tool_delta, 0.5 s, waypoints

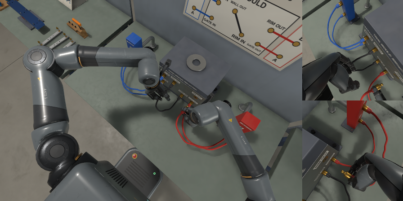R 172 724 207, -45 70 56, 54 71 -46, 10, tips 16 33 123, 25 61 125, 6 60 124, -13 42 57. L 63 657 258, 61 70 -36, 54 -71 -46, 31, tips 17 -23 124, 26 -70 124, 6 -71 125, -13 -40 67. Base. Camera 871, 0 94 34, 100 0 0

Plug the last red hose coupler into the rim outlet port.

R505503505500500500490t507536482i498479491m500484491r500499500 L500500500500500500499t500500500i500500500m500501501r500500499
